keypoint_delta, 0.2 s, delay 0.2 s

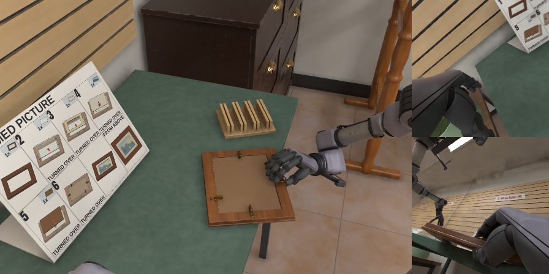R 182 804 816, -78 28 -56, -32 -95 -3, 13, tips 14 32 124, 22 61 125, 5 60 125, -12 62 122, -31 61 109. L -267 678 283, 0 100 0, 94 0 -33, 96, tips 15 12 123, 26 -105 124, 5 -106 125, -16 -106 122, -40 -102 103. Camera 1667, -1 62 78, 100 1 0

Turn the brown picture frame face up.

R493466499504505501509531501t506532486i498482492m500490496r500497499l498499500
